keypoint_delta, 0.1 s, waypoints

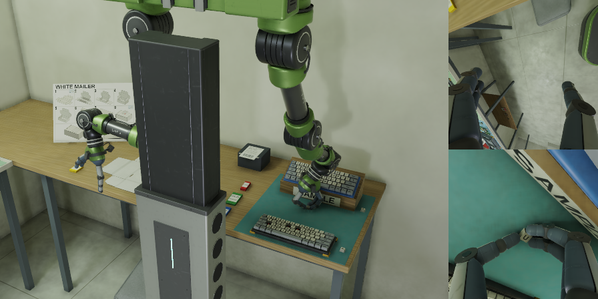R 332 1130 1638, 0 100 0, 96 0 27, 10, tips 0 -13 129, 12 13 130, -12 14 131. L -516 957 1604, -33 93 14, 67 33 -67, 126, tips 0 75 145, 12 -74 147, -12 -74 147. Base. Camera 1933, 0 47 89, 100 0 0

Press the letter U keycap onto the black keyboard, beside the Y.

R500489499508501502490501496t500503498i500499499m500497498 L500500500500499499502500502 B500500500
